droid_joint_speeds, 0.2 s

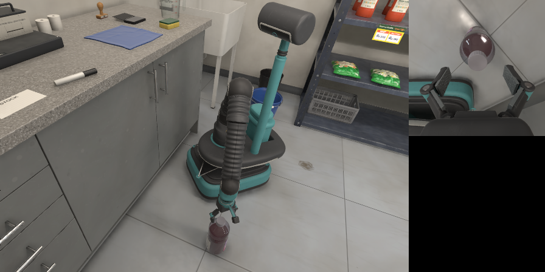R joints -64 37 112 0 31 152, 287 463 284, 0 0 -100, 100 4 0, 96. Torso joints 55. Camera 670 983 1284, -33 -70 -63, -92 37 7

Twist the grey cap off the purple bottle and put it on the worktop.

[0.02, 0.14, 0.04, 0.00, -0.18, -0.02, 0.38, 0.000]
